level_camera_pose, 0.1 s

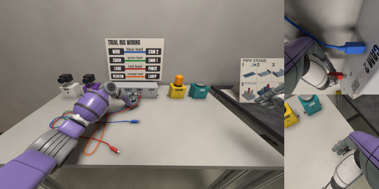R 347 149 213, -66 75 5, 62 50 60, 96, tips 15 -12 123, 21 106 124, 4 106 125, -13 107 122. L -21 340 532, 80 5 60, -4 -99 15, 0, tips 13 -37 124, 17 -56 126, 6 -45 63, -10 -43 56. Base. Camera 391, 0 52 85, 100 0 0
R587537303434575505562550560096t500500500i500500500m500500500r500500500 L495585383580505560496401515000t500500500i500500500m500500500r500500500 B500500500

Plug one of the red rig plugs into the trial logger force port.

L495585384580506560491403521000t503489497i501511496m500500501
